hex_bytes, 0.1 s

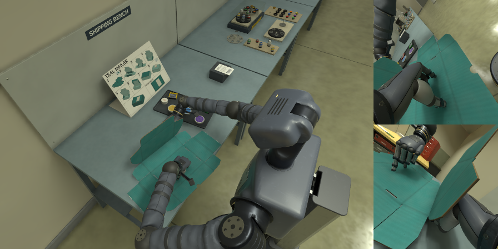R -107 1125 823, -23 91 -34, -52 -42 -75, 0, tips 17 41 105, 19 52 107, 7 44 63, -10 42 56, -22 42 51. L -28 1134 614, -12 99 9, -56 0 -83, 48, tips 14 -2 126, 15 -85 128, 6 -45 63, -10 -43 56, -22 -41 51. Base. Camera 1152, -1 77 63, 100 1 0

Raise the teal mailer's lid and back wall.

8318227BA7CC7F5803FFF8007E680E80081980E80080C7FF800800800800800800800800800800800800A77800800800800800800800800800800800800800800800800800800
